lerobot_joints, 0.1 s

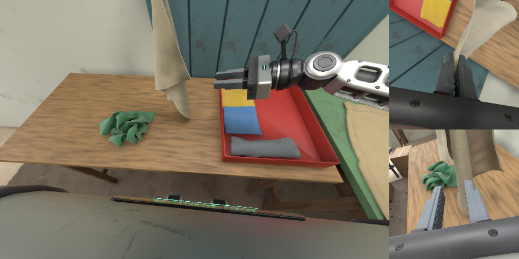R joints 78 59 -89 117 139 -24 -64, 418 -35 1039, 17 94 -29, 99 -17 1, 28. L joints 109 33 -64 83 105 -102 -110, 471 112 1246, 21 -37 -91, -16 90 -40, 4. Torso joints 411. Base. Head 5 58. Camera 109 6 1269, 53 5 -85, 9 -100 0
{"right_j1.pos": 77.9, "right_j2.pos": 58.7, "right_j3.pos": -88.7, "right_j4.pos": 117.1, "right_j5.pos": 139.4, "right_j6.pos": -23.8, "right_j7.pos": -63.6, "right_grip.pos": 25, "left_j1.pos": 108.9, "left_j2.pos": 33.4, "left_j3.pos": -63.7, "left_j4.pos": 82.8, "left_j5.pos": 105.3, "left_j6.pos": -102.3, "left_j7.pos": -109.8, "left_grip.pos": 3, "t1.pos": 410.6, "forward.pos": 0.0, "left.pos": 0.0, "turn_left.pos": 0.0, "pan.pos": 5.1, "tilt.pos": 57.9}

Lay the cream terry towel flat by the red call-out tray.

{"right_j1.pos": 79.8, "right_j2.pos": 52.8, "right_j3.pos": -89.6, "right_j4.pos": 115.8, "right_j5.pos": 137.2, "right_j6.pos": -22.4, "right_j7.pos": -59.8, "right_grip.pos": 25, "left_j1.pos": 108.9, "left_j2.pos": 33.4, "left_j3.pos": -63.7, "left_j4.pos": 82.8, "left_j5.pos": 105.3, "left_j6.pos": -102.2, "left_j7.pos": -109.9, "left_grip.pos": 5, "t1.pos": 410.6, "forward.pos": -0.1, "left.pos": 0.0, "turn_left.pos": 0.0, "pan.pos": 5.0, "tilt.pos": 57.9}
